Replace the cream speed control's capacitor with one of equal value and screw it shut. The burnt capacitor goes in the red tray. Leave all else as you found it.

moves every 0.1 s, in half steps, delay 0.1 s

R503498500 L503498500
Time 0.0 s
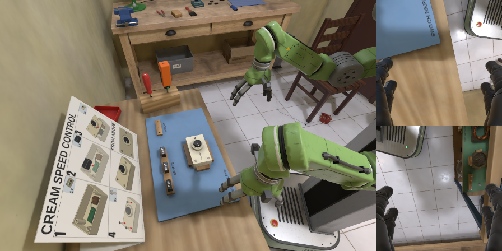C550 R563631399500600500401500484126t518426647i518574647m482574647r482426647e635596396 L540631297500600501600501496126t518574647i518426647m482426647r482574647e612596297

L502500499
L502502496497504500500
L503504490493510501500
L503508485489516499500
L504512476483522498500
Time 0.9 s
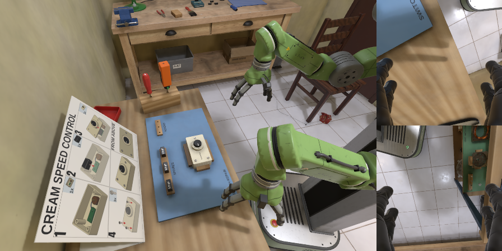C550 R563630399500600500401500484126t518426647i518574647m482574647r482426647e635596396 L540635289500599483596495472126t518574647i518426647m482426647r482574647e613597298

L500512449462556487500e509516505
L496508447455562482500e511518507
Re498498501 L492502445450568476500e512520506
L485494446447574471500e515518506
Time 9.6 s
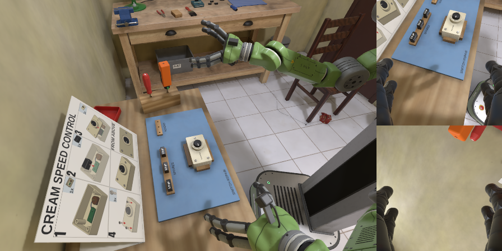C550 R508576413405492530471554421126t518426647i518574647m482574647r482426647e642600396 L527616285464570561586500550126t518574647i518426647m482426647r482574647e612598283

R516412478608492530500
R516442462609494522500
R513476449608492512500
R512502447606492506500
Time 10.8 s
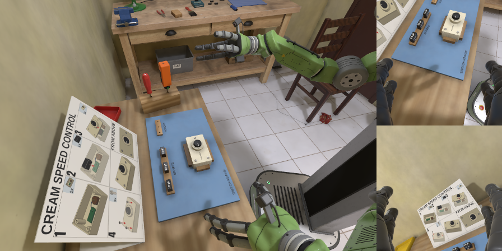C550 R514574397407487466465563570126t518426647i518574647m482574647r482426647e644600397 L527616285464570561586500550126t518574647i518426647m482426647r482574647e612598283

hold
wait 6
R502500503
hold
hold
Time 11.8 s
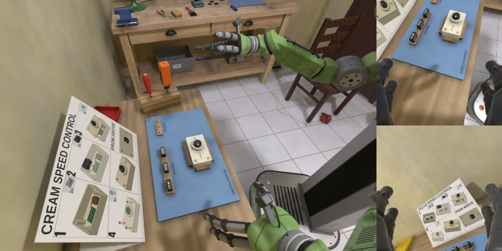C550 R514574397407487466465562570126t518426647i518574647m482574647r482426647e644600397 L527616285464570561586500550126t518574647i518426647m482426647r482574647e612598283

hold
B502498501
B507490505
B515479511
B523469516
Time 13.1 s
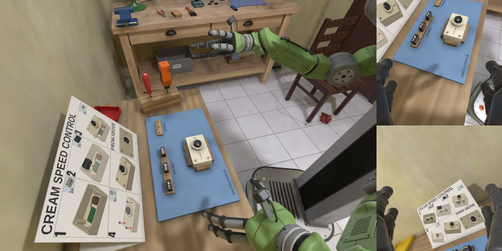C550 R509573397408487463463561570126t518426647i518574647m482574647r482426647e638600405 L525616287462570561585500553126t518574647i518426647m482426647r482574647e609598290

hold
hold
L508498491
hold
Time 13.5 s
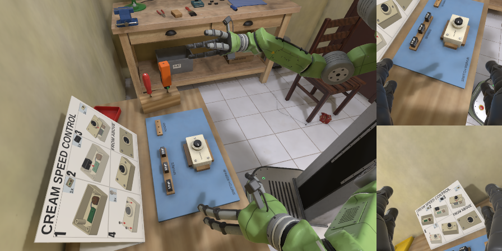C550 R507575401408487463464562569126t518426647i518574647m482574647r482426647e638600406 L523616291463571560585500553126t518574647i518426647m482426647r482574647e609598291

hold
hold
hold
hold
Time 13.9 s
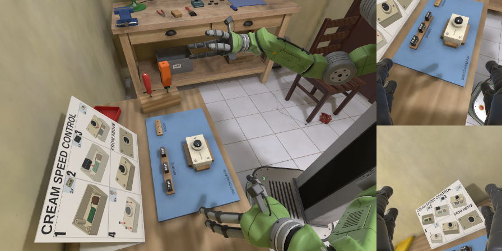C550 R508574400408487463464562569126t518426647i518574647m482574647r482426647e638600406 L524617290462570560585500553126t518574647i518426647m482426647r482574647e609598290

R502496499 L501498502i500501500m500501500r500499500
R490486500t500506500i500494500m500494500r500506500 L491498517500496500500t500494500i500506500m500506500r500494500
R475478504t500512500i500488500m500488500r500512500e466504509 L477498536500494500500t500488500i500512500m500512500r500488500e498502507
R467474506t500511500i500489500m500489500r500511500 L469498545500492500500t500488500i500511500m500511500r500489500
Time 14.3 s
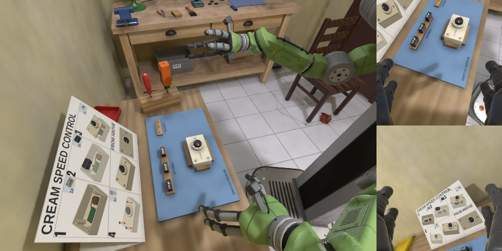C550 R506574400408487463463562569126t518427647i518572647m482572647r482428647e637600406 L523616291462570560584500554126t518573647i518428647m482428647r482572647e609599291

R465474507t500509499i500489499m500489499r500511499 L467498546498492501500t500491500i500511500m500511500r500489500
R468472505t500506500i500489500m500489500r500511500 L470498546498492501500t500494500i500511500m500511500r500489500
R471474505t500505500i500489500m500489500r500511500 L473498544501492502500t500495500i500511500m500511500r500489500
R472474504t500506500i500488500m500488500r500512500 L472498542501492502500t500495500i500511500m500511500r500489500
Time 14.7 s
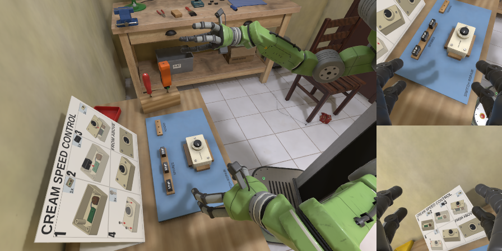C550 R498568401408487463463562569100t518441647i518557647m482557647r482443647e628599408 L515617301459571557581500558100t518559647i518443647m482443647r482557647e607600294

R472476507t500507500i500496500m500496500r500504500 L474498538501492502500t500493500i500504500m500504500r500496500
R470488516508500497500t500508500i500496500m500496500r500504500 L484496525t500492500i500504500m500504500r500496500
R469504529516498495500t500508500i500497500m500497500r500503500 L496498511t500492500i500503500m500503500r500497500
R481526540525498493500i500484499m500484499r500516499 Li500515499m500515499r500485499
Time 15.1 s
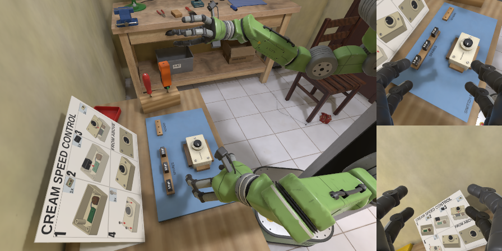C550 R492564403408488462464561570083t518449647i518548647m482548647r482452647e621596410 L510616308456570556578500562084t518551647i518451647m482451647r482549647e606601296

R496544549531498491500t500498500i500499500m500499500r500501500 Lt500502500i500501500m500501500r500499500
R502554552534496488500t500501500i500502500m500502500r500498500 Lt500499500i500499500m500499500r500501500
R504556553534496488500
R501560553534496488500
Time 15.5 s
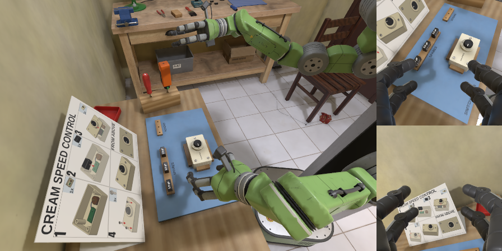C550 R489573412409503459465547581075t518452647i518543647m482543647r482457647e616595414 L510616309456570556578500562076t518548647i518457647m482457647r482543647e606601296

R501562553534496488500i500501500m500501500r500499500
R501558553535496490500
R501558553535496490500
R500558551534496488500
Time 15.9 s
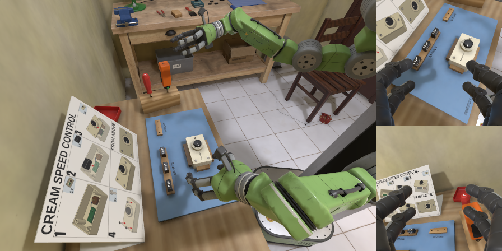C550 R489587424411520459465528590075t518454647i518545647m482545647r482455647e612594419 L510616309456570556578500562075t518546647i518455647m482455647r482545647e606601296

R501558550534498488500
R501558550534498488500
R503554549533498490500
R501534530521498494500
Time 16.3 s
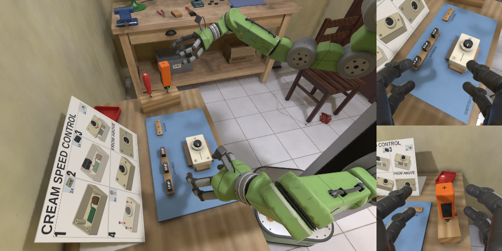C550 R488600435414537464464507593075t518454647i518545647m482545647r482455647e609594423 L510616309456570556578500562075t518546647i518455647m482455647r482545647e606601296

hold
hold
hold
hold
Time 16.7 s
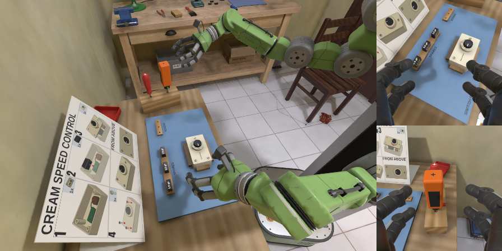C550 R488605439416542467463500593075t518454647i518545647m482545647r482455647e608594424 L510616309456570556578500562075t518546647i518455647m482455647r482545647e606601296

R504498499
R504496499 L502500499
hold
hold
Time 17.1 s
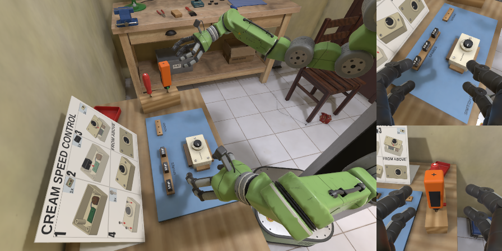C550 R489605439416542467463500593075t518454647i518545647m482545647r482455647e608594424 L510616309456570556578500562075t518546647i518455647m482455647r482545647e606601296

hold
R478514482
R453530466
R442536462498500501500 L502500499
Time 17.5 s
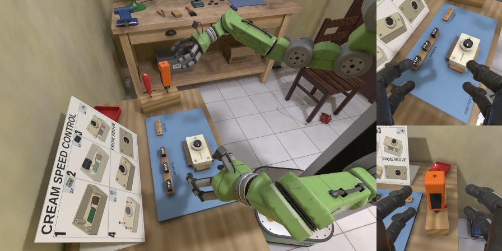C550 R485607436416542467463500593075t518454647i518545647m482545647r482455647e607594423 L510616308456570556578500562075t518546647i518455647m482455647r482545647e606601296

R444532465
R456524473
R468516482
R484506490
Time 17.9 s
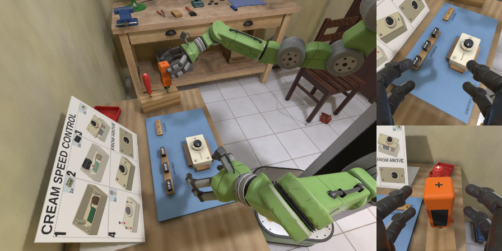C550 R475613430416542466463501593075t518454647i518545647m482545647r482455647e599594423 L510617308456570556578500562075t518546647i518455647m482455647r482545647e606601296

hold
hold
hold
Rt500503500i500497500m500497500r500503500
Rt500505500i500495500m500495500r500505500
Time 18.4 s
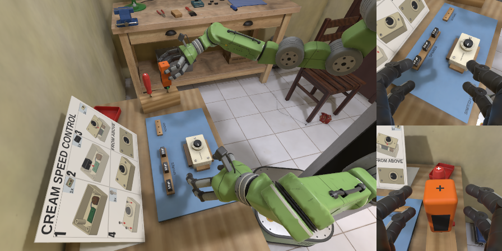C550 R473614429415542466463501593075t518454647i518545647m482545647r482455647e598594422 L510617308456570556578500562075t518546647i518455647m482455647r482545647e606601296

Rt500505500
Rt500505500i500495500m500495500r500505500
Rt500505500i500495500m500495500r500505500
Rt500505500i500495500m500495500r500505500
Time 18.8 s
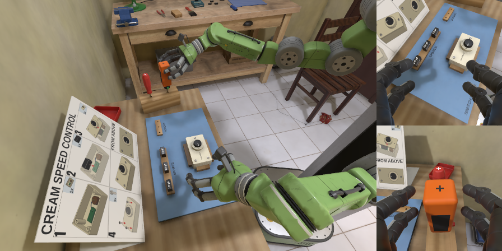C550 R473614429415542466463501593065t518460647i518541647m482541647r482459647e598594422 L510617308456570556578500562075t518546647i518455647m482455647r482545647e606601296

Rt500505500i500495500m500495500r500505500
Rt500505500i500495500m500495500r500505500
Rt500505500i500495500m500495500r500505500
Rt500505500i500495500m500495500r500505500
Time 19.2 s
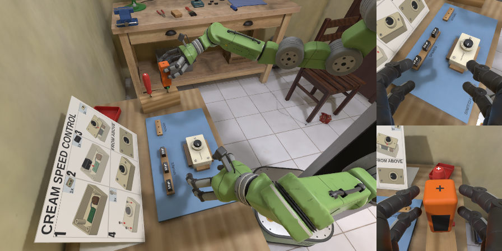C550 R473614429415541466463501593053t518466647i518535647m482535647r482465647e598594422 L510617308456570556578500562075t518546647i518455647m482455647r482545647e606601296

Rt500505500i500495500m500495500r500505500
Rt500505500i500495500m500495500r500505500
Rt500505500i500495500m500495500r500505500
Rt500505500i500495500m500495500r500505500
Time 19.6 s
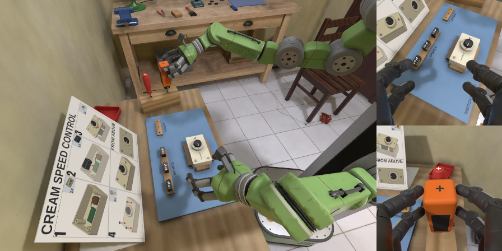C550 R473614429415541466463501593041t518472647i518530647m482530647r482470647e598594422 L510617308456570556578500562075t518546647i518455647m482455647r482545647e606601296

Rt500501500i500499500m500499500r500506500
Rt500507498i500490498m500490498r500509498
R502496499t500522492i500469488m500469488r500529488
R501484502t500534484i500452474m500452474r500545475
R501468502t500538480i500449468m500448468r500550469
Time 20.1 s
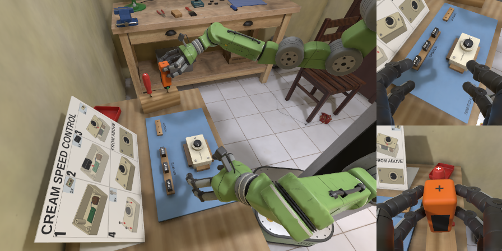C550 R473614429415542466463501593037t518474647i518527647m482527647r482475647e598594422 L510617308456570556578500562075t518546647i518455647m482455647r482545647e606601296

R503444500m500449469
R504426499i500450469
R504414499
R506416495500498500500
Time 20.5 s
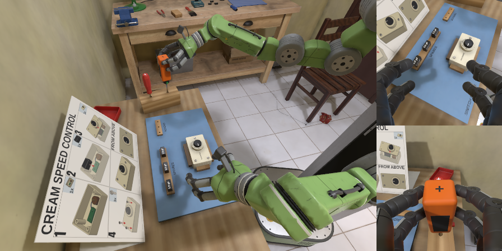C550 R472604429415541466463501593035t518476646i518526646m482526646r482476646e597590423 L510617308456570556578500562075t518546647i518455647m482455647r482545647e606601296

R513436475500490500500
R522458450500478500500
R533480428500470500500
R539490414500464500500
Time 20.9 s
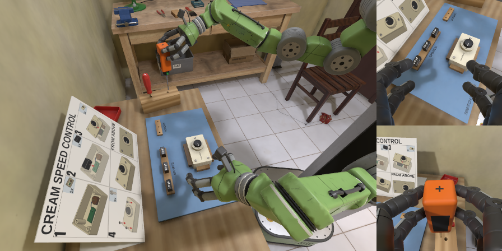C550 R475591424418542460457501590035t518476646i518526646m482526646r482476646e596585422 L510617308456570556578500562075t518546647i518455647m482455647r482545647e606601296

R541498407500460500500
R541500407500460500500 L502498503
R541500407500460500500 L500494520508508504500
R540498408498460501500 L499492541516518508500
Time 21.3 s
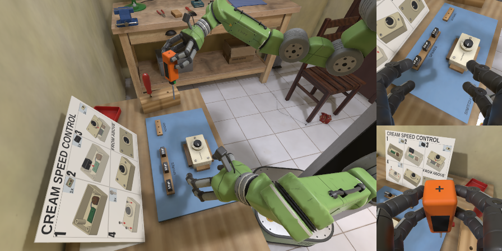C550 R482590407430542443437500578035t518476646i518526646m482526646r482476646e597585419 L510617308456570556578500562075t518546647i518455647m482455647r482545647e606601296

R540498408498460501500 L498492550521524511500
R540500408500460500500 L498490552521524511500
R540498405500460500500 L498492552521524511500
R540498405500460500500 L498490552521522511500
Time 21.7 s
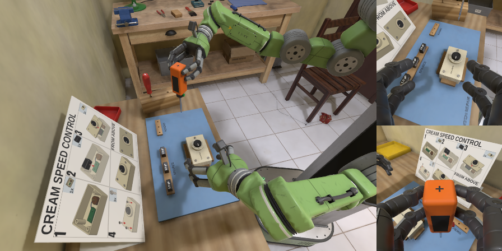C550 R491590385450542424416500555035t518476646i518526646m482526646r482476646e595584416 L509615319461559571587498550075t518546647i518455647m482455647r482545647e604601296

R541500407500460500500 L497492551521522511500
R541498407500460500500 L498490552521524511500
R540498405500460500500 L498492552521524511500
R536498413500462500500 L497492548520520510500
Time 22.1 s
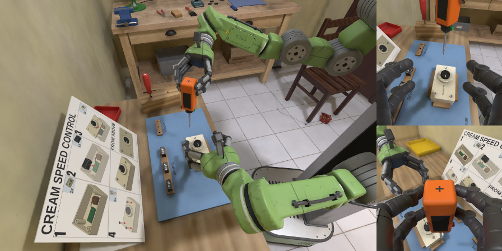C550 R500590365474542413404500529035t518476646i518526646m482526646r482476646e591581410 L508613330471544585594498533075t518546647i518455647m482455647r482545647e600602297

R525498447498476501500 L499494531513512507500
R512498483
R507498499
L506498501500500500500
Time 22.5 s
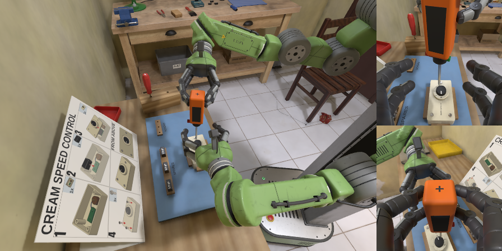C550 R505591352489542410401500512035t518476646i518526646m482526646r482476646e588579406 L507612337477534591597500524075t518546647i518455647m482455647r482545647e597602297

Re488516501 Le494508499
Re488516501
Re490510500
hold
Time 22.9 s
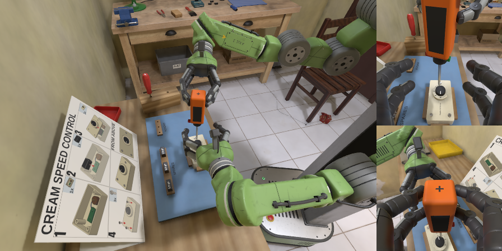C550 R505590352489542410401499511035t518476646i518526646m482526646r482476646e588580406 L508612337477534591597500524075t518546647i518455647m482455647r482545647e596604297

R504496502500500500500 L504498502
hold
L505498503
Re494506499 L505498503e498498501
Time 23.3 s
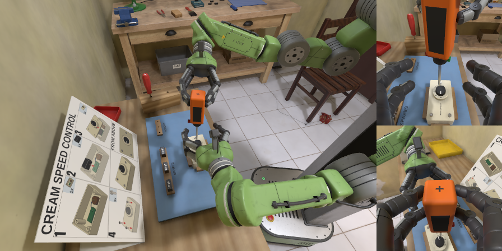C550 R505591352490542410401500511035t518476646i518526646m482526646r482476646e587580406 L508612337477534591597500524075t518546647i518455647m482455647r482545647e597604297

hold
hold
hold
L497508528
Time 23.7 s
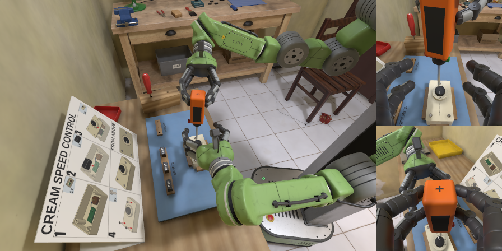C550 R505591352490542410401500511035t518476646i518526646m482526646r482476646e587581406 L508612338477534591597500524075t518546647i518455647m482455647r482545647e597603297

L490518556
L488520563
L490518556
L501514540
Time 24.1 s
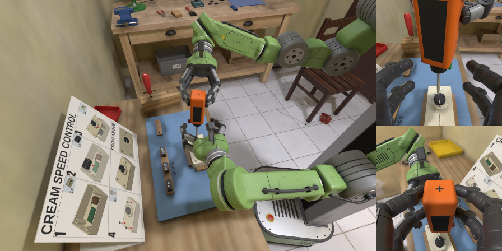C550 R505590352490542410401500511035t518476646i518526646m482526646r482476646e587581406 L506614345478534591597500524075t518546647i518455647m482455647r482545647e596605300

L513508526
L520502512
L522500503
L522498498
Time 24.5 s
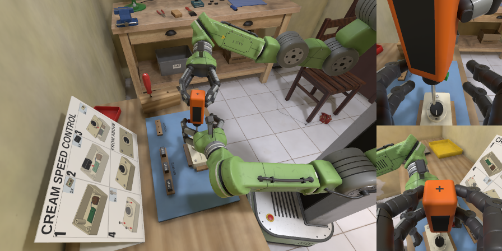C550 R505591353490542410401500511035t518476646i518526646m482526646r482476646e587581406 L507617353477534591597500524076t518546647i518454647m482455647r482545647e598606302

L519498498
Li500505500
L503498500i500504500
L484498500
